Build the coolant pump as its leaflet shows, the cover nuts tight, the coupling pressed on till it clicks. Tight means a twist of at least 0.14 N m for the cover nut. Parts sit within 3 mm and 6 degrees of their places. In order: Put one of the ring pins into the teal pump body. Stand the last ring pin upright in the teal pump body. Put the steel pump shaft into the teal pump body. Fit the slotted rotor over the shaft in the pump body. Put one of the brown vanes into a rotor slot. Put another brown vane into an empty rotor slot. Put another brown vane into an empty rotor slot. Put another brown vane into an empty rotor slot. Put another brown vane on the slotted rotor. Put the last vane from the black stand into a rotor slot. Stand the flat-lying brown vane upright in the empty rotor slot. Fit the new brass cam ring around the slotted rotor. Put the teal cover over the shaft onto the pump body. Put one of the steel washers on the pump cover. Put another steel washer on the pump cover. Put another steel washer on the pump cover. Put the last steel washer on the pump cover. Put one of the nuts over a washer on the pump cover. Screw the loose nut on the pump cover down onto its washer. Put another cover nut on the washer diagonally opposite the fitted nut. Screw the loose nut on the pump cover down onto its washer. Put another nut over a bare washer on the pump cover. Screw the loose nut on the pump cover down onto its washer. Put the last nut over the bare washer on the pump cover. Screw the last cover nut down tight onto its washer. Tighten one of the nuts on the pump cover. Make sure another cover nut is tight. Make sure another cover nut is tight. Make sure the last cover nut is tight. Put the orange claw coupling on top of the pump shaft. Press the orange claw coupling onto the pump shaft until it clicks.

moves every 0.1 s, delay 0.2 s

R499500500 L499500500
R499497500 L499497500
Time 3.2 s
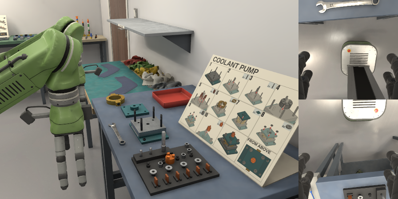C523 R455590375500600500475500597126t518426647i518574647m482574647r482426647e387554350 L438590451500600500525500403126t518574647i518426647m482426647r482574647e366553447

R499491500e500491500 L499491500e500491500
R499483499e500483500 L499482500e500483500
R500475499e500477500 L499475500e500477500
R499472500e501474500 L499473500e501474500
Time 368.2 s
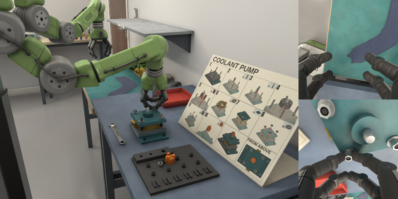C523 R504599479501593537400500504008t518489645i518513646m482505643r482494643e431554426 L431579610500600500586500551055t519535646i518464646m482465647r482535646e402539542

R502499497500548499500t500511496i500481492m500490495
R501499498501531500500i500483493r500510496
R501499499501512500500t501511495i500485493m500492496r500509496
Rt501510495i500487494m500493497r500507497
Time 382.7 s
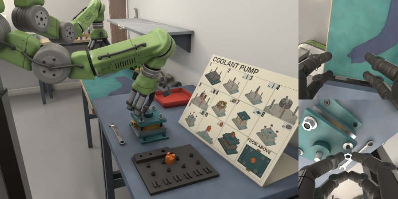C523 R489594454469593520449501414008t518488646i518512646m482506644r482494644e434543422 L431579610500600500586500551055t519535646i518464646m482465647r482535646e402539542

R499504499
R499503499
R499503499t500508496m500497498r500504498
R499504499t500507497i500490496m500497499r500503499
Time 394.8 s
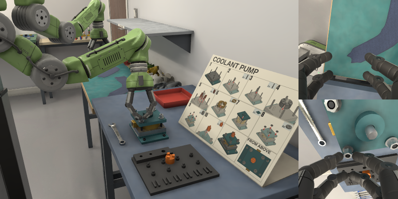C523 R493597448511593464595500530016t518484647i518515646m482510644r482491644e422554427 L431579610500600500586500551055t519535646i518464646m482465647r482535646e402539542

R502500502500442499500i500501500r500494502
R501500503501443500500m500504502
R501500503501442500500r500497501
R500499504501442499500m500502501
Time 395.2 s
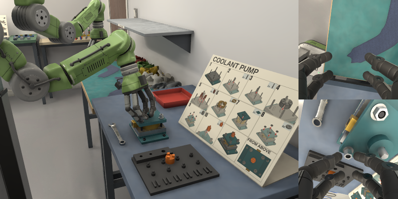C523 R495597450533593483544501590018t518483647i518517646m482515646r482485646e410557419 L431579610500600500586500551055t519535646i518464646m482465647r482535646e402539542

R499500504500442499500
R498499504500442499500
R497499503500442500500
R496499502500442500500
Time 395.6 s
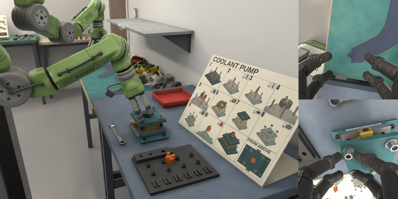C523 R495597453535593514463500593019t518483647i518517646m482517647r482483646e405557415 L431579610500600500586500551055t519535646i518464646m482465647r482535646e402539542

R495500502500441500500
R495500501501441500500
R495499500500441500500
R494499498500441500500
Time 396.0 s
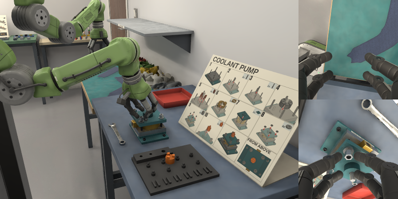C523 R493597455513593535406500535019t518483647i518517646m482518647r482482646e413555417 L431579610500600500586500551055t519535646i518464646m482465647r482535646e402539542

R494499498500442500500
R495499497500442500500e535474509
R495499497500441500500e533469511
R495499496500441500500
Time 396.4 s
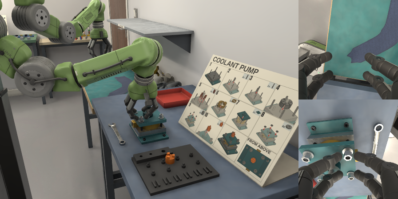C523 R490597454483593533411500454019t518483647i518517646m482518647r482482646e428548420 L431579610500600500586500551055t519535646i518464646m482465647r482535646e402539542

R497499495500442500500
R498499494500441500500
R498500493500441500500
R499500494500441500500e506473516
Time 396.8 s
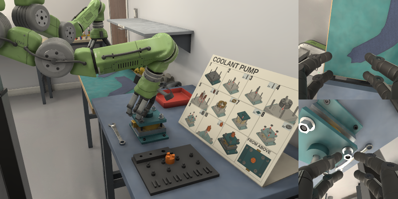C523 R489597452464593509475500403019t518483647i518517646m482518647r482482646e438535425 L431579610500600500586500551055t519535646i518464646m482465647r482535646e402539542

R500499494500446500500e500478514
R500499496500465500500
hold
hold
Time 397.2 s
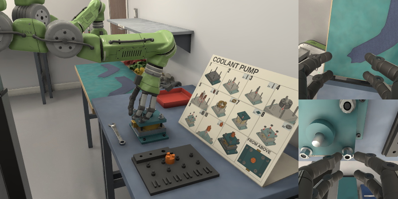C523 R489597449468593480551500414019t518483647i518517646m482518647r482482646e439527431 L431579610500600500586500551055t519535646i518464646m482465647r482535646e402539542

hold
hold
hold
R498501499
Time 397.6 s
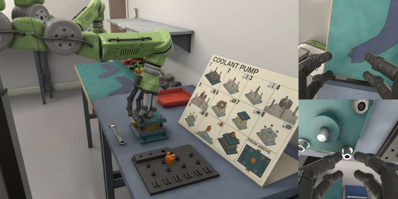C523 R489597449469593479556500417019t518483647i518517646m482518647r482482646e439527431 L431579610500600500586500551055t519535646i518464646m482465647r482535646e402539542

hold
R498501499 L499499499
hold
hold
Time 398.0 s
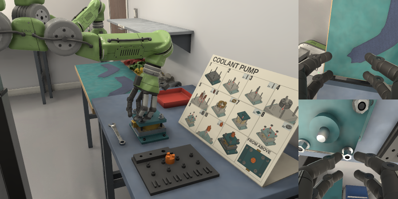C523 R489598449469593479555500417019t518483647i518517646m482518647r482482646e439527431 L431579610500600500586500551055t519535646i518464646m482465647r482535646e402539542

hold
Rt500506500i500496500m500495500r500504500
R499499499500502500500
R499499500500508500500m500495500r500504501
R499499500501515500500t500502499i500499500m500498499r500501500
R499500501501525500500t500505497i500495498m500494497r500505498
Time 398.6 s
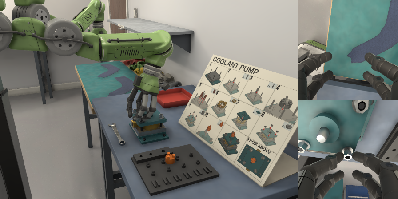C523 R489598450468593480551500414012t518487647i518514646m482513647r482486647e439527431 L431579610500600500586500551055t519535646i518464646m482465647r482535646e402539542

R498500501500535500500t500509496i500490496m500490495r500510495
R499500502500546500500t500510496i500487495m500488495r500512495
R499500503500554499500t500513494i500483492m500487494r500514493
R500499503500558500500t501514494r500511495
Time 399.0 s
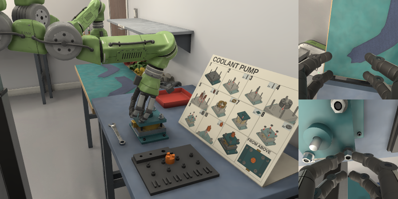C523 R488598451462593498506500400009t518488646i518512646m482506643r482493644e439531427 L431579610500600500586500551055t519535646i518464646m482465647r482535646e402539542

R501499503500558500500
R502500502500558500500i500485494m500491496r500510496
R503500501500558500500t500512495r500509496
R503499500500558500500i500486494m500492497r500508497
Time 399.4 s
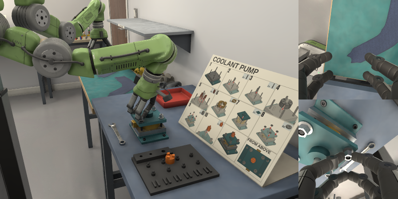C523 R489598454473593526430500428008t519488646i518512645m482505643r482494643e431543421 L431579610500600500586500551055t519535646i518464646m482465647r482535646e402539542

R504500500500558499500t500511495i500486494
R504500499500558499500i500487494m500493497r500507497
R504499498501559499500t500510496i500488495m500495498r500506497
R504500497501559500500t500509497i500489496r500505498
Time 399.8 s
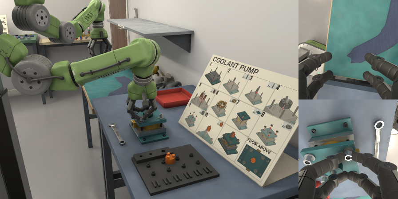C523 R492598455501593537400500503008t518489646i518512646m482505643r482493644e417552417 L431579610500600500586500551055t519535646i518464646m482465647r482535646e402539542

R503500496500558500500t500508497m500496498r500504498
R503500496500558500500i500490496
R502500495500558499500t500507497i500491497m500498499r500502499
R501500494500558499500t500506498i500492497m500499500
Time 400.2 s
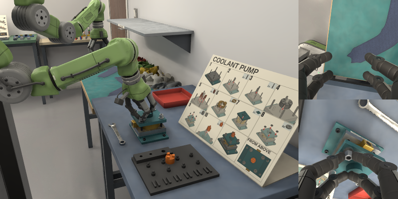C523 R495598454528593524435500576008t518489647i518513646m482505643r482493644e405555415 L431579610500600500586500551055t519535646i518464646m482465647r482535646e402539542

R500500494500558500500i500493497r500501500
R500500494501559500500t501505498m500499500
R499500494501558500500i500493498m500499500r500501500
R498500495500558500500t500504498i500494498m500501500r500499500
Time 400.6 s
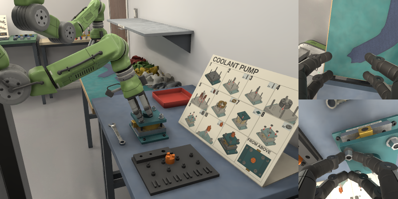C523 R495598451537593495513500599009t518489647i518514646m482506644r482492644e407556417 L431579610500600500586500551055t519535646i518464646m482465647r482535646e402539542

R497500495500558500500
R496500496500559500500t500503499i500495498m500501500
R496500496500559500500t500505498i500493497m500499499r500502499
R495500497500558501500t500507497i500490496m500496498r500504498
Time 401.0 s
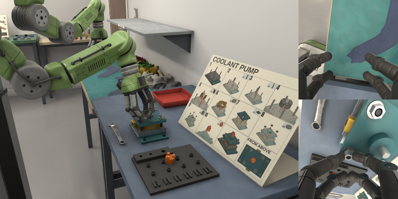C523 R494598448522593469582500557009t518488647i518514646m482507644r482491644e418554424 L431579610500600500586500551055t519535646i518464646m482465647r482535646e402539542

R495499498500554501500r500505498
R497499498501535500500t500508496i500489496m500495498r500505498
R499499499501514500500t500509496m500495498r500505498
R499499498i500489496r500505498
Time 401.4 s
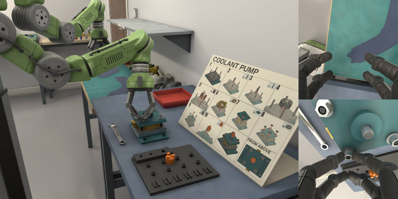C523 R492598448497593462599500490009t518488647i518512645m482506643r482493644e429550430 L431579610500600500586500551055t519535646i518464646m482465647r482535646e402539542

Rt500511495i500488495m500493497r500507497
Rt500508497i500491497m500495498r500505498
R500500499500499500500t500502499i500497499m500498499r500502499
R500500499500497500500t500499500i500501500m500501500r500499500
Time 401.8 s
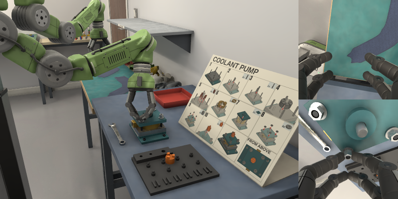C523 R491598448496593463599500488008t518488646i518512646m482505643r482493644e429550431 L431579610500600500586500551055t519535646i518464646m482465647r482535646e402539542

R500499498500493500500t500498500m500502500r500498500
R500500498500487500500t500498500i500502500m500502500r500498500e493500497
R501500499500476500500t500498500i500502500m500503500r500497500
R502500500500466500500t500497500i500503500m500503500
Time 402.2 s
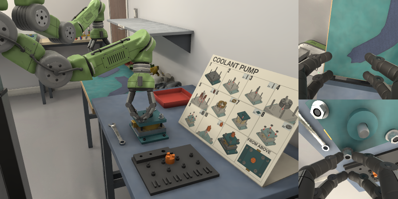C523 R492598448499593462600500498012t518485647i518514646m482507643r482491644e428550430 L431579610500600500586500551055t519535646i518464646m482465647r482535646e402539542

R503499500501454500500i500502500m500505501r500496501
R503499500500446500500m500506502r500495502
R502500502500443500500i500501501m500506503r500495502
R502500503500442499500i500501501m500505502r500496502
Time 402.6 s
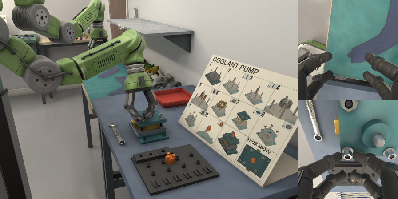C523 R494598448521593469582501557018t518483647i518516646m482512644r482487645e418554425 L431579610500600500586500551055t519535646i518464646m482465647r482535646e402539542

R502500503501442499500r500497501
R501500503501442500500i500501500m500502501
R500500504500442500500
R499499504500441499500m500501500r500499500
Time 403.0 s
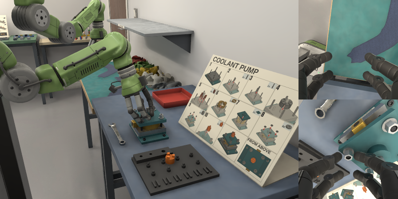C523 R495598451536593495513500599019t518482647i518517647m482517646r482483646e407556417 L431579610500600500586500551055t519535646i518464646m482465647r482535646e402539542

R498499503501441499500
R497499503501441500500
R496499503500441500500
R495500502500441500500
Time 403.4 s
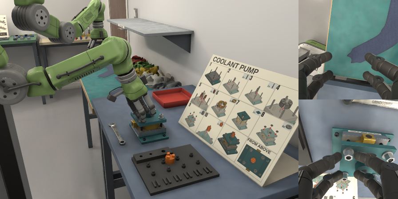C523 R495598454528593525435500576019t518482647i518518647m482517646r482482646e405555415 L431579610500600500586500551055t519535646i518464646m482465647r482535646e402539542

R495500500500441500500
R495499499500441500500
R494499499500441500500
R494499498500441500500e536478507
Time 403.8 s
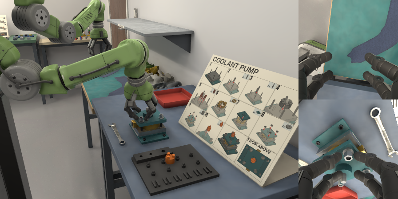C523 R492598455500593537400500502019t518482647i518518647m482517646r482482646e417552417 L431579610500600500586500551055t519535646i518464646m482465647r482535646e402539542

R495499497500441500500
R495499496500441500500
R496499496500441500500
R496499495500441500500
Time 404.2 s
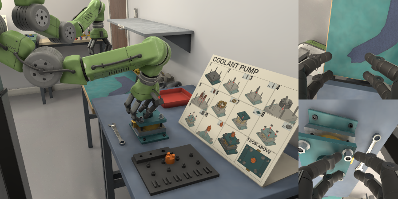C523 R490598454472593525432500427019t518482647i518518647m482517646r482482646e432543421 L431579610500600500586500551055t519535646i518464646m482465647r482535646e402539542

R497499494501441500500
R498500494501441500500
R500500494500441499500
R500499494500445499500
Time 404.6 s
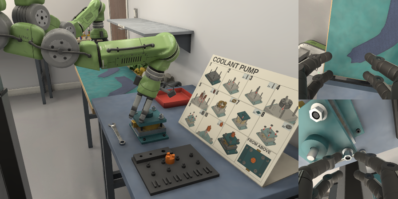C523 R489598451463593497510500400019t518482647i518518647m482517646r482482646e439532427 L431579610500600500586500551055t519535646i518464646m482465647r482535646e402539542

R500499496500465500500
R500500498500486500500
R500500498
hold
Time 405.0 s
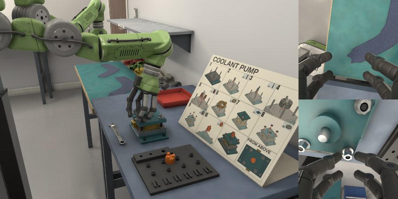C523 R489598449470593478559500419019t518482647i518518647m482517646r482482646e439528431 L431579610500600500586500551055t519535646i518464646m482465647r482535646e402539542

R499499499500501500500t500503500i500497500m500498500r500502500
Rt500505500i500495500m500496500r500504500
R499499499500503500500t500505500m500496500r500504500
R499500499500508500500t500504500i500496500m500496500r500504500
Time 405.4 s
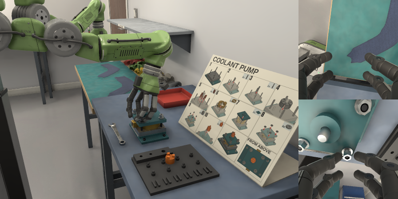C523 R489598449470593478559500419015t518485647i518516647m482516646r482484646e439528431 L431579610500600500586500551055t519535646i518464646m482465647r482535646e402539542

R499500500500515500500t500503499i500497499m500497499r500503499
R498500501500525500500t500508496i500490496m500491496r500509496
R498500501500535500500t500513494i500484492m500485493r500515493
R499500502500546500500t500511495m500487494r500513494
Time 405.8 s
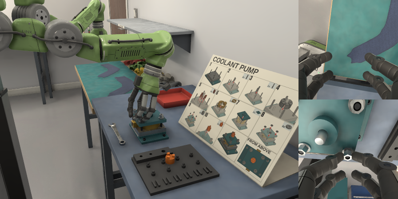C523 R489598450466593485540500408010t518487647i518513646m482511645r482489645e440529430 L431579610500600500586500551055t519535646i518464646m482465647r482535646e402539542

R499499503500554500500t500513495i500483493m500490496r500510496
R500499503500558499500
R501499503500559499500i500484493
R502499502501558500500i500485493m500492496r500508496
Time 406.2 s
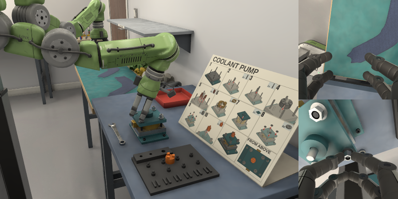C523 R489598453464593511469500405008t518488647i518511646m482506643r482494643e437537424 L431579610500600500586500551055t519535646i518464646m482465647r482535646e402539542

R503500502501559500500t501510495i500487494m500494497r500506497
R504500501500559500500t501509496i500489495m500496498r500504498
R504500500500559500500t501508497i500490496m500497499r500503499
R504500499500558499500t500507497r500503499
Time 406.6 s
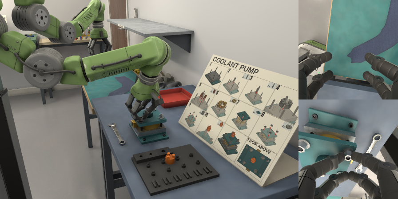C523 R491598455485593534408500460008t518488646i518512646m482506643r482494643e425549419 L431579610500600500586500551055t519535646i518464646m482465647r482535646e402539542

R504500498500558499500i500489496
R504500497500559500500
R504500497501559500500i500490496m500497499r500503499
R503500496500559499500
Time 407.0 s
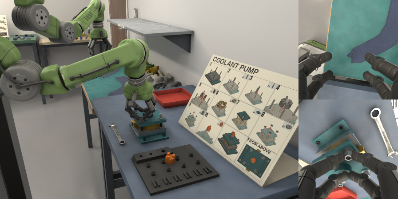C523 R493598455515593534409500541009t518488646i518513646m482506644r482493644e410555416 L431579610500600500586500551055t519535646i518464646m482465647r482535646e402539542

R502500495500558499500
R502500494500559499500
R501500494501559500500
R500500494501559500500
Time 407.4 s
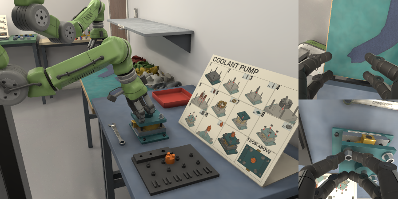C523 R495598452536593511470500595009t518489646i518513646m482506644r482493644e404556415 L431579610500600500586500551055t519535646i518464646m482465647r482535646e402539542

R499500494500559500500
R498500494500559500500i500488496
R497500495500559500500
R496500495500559500500
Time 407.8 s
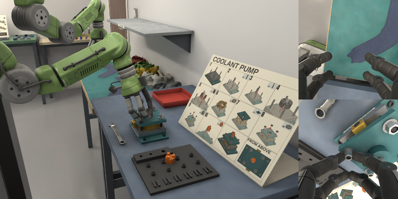C523 R495598449532593481551500586008t518489646i518513646m482506644r482493644e412556420 L431579610500600500586500551055t519535646i518464646m482465647r482535646e402539542

R496499496500559501500
R495500497500559501500
R495500498500555500500
R497499498500535500500
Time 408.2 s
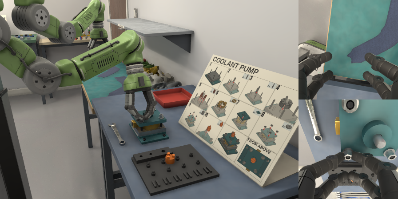C523 R493598448507593463598500519008t518488646i518512646m482506644r482493644e424552429 L431579610500600500586500551055t519535646i518464646m482465647r482535646e402539542

R498499498501514500500
R499500498501503501500
hold
hold
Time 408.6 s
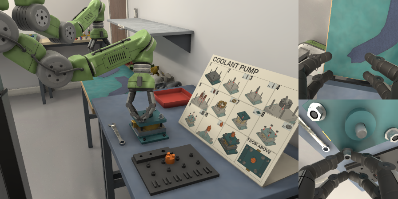C523 R492598448496593462599499488008t518487647i518511646m482506644r482493644e429550431 L431579610500600500586500551055t519535646i518464646m482465647r482535646e402539542

R499500498500499500500t500506498i500493497
R499500498500497500500t500502499i500498499m500499499r500501499
R500500498500493500500t500499500i500501500m500501500r500499500
R500500498500487500500t500499500i500501500m500502500r500498500e493500497
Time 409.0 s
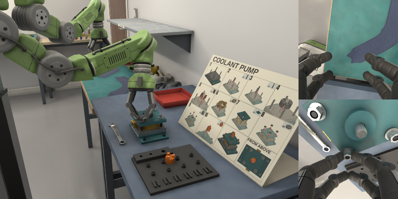C523 R492598448496593462599500489009t518487647i518512646m482507644r482493644e429550431 L431579610500600500586500551055t519535646i518464646m482465647r482535646e402539542

R501499499500476500500t500498500i500502500m500502500r500498500
R502500499501465500500t500498500i500502500m500503500r500497500
R503500500501454500500t500496500i500503500m500503500r500497500
R503500501500447500500t500498500m500503500r500497500
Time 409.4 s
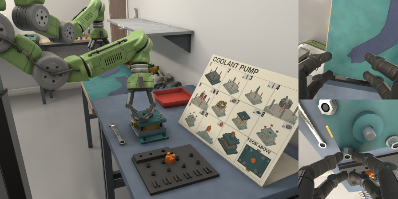C523 R493598448508593463598500522014t518484647i518514646m482509644r482491644e424552428 L431579610500600500586500551055t519535646i518464646m482465647r482535646e402539542

R503499502500443499500
R502500503500442499500i500502500m500504502r500496502
R501500503500442500500m500505502r500495502
R501499504500442500500m500505502
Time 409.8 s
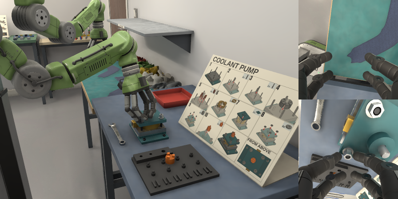C523 R495598449532593480553500585018t518482647i518516646m482512644r482488644e412556420 L431579610500600500586500551055t519535646i518464646m482465647r482535646e402539542

R500499504501442500500r500497501
R499500504501442499500m500502501r500498501
R498499503501442499500r500498501
R497499503500442499500
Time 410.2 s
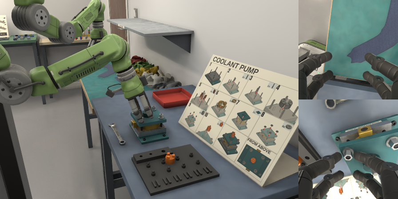C523 R496598452535593510472500596019t518482647i518517646m482517646r482484646e404556415 L431579610500600500586500551055t519535646i518464646m482465647r482535646e402539542

R495500502500442500500m500501500
R495500502500441500500
R495499501500441500500
R495499500500441500500
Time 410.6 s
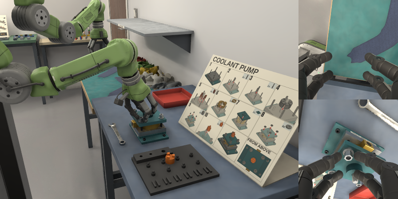C523 R494598455516593533410500544019t518482647i518517646m482518647r482482647e410555416 L431579610500600500586500551055t519535646i518464646m482465647r482535646e402539542

R495499498500441500500
R494499498500441500500
R495499497500442500500e535475509
R495499496500442500500e533471511
